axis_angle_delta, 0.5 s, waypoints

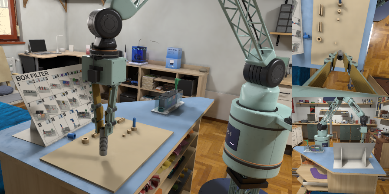R 786 294 135, 0 -1 -100, -81 58 0, 26. Base. Camera 751 1013 465, -14 -95 -29, -99 13 6

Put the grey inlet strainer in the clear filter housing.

position: -9.7 -15.9 4.0; rotation: 0.47 0.09 -0.88 0.5; gripper: 1.5
base: 0.0 0.0 0.0
